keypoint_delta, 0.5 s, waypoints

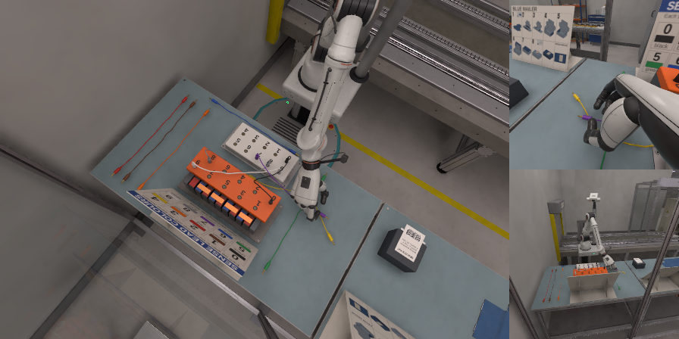R 314 1068 240, 48 84 -27, -50 1 -87, 12, tips 24 43 154, 24 91 157, 9 61 105, -14 57 94, -30 55 84. Base. Camera 1113, 5 94 35, 100 -5 0

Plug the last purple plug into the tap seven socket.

R508536483499501498503501505t500500501i500500500m499500500r500500500l500500500 B500500500
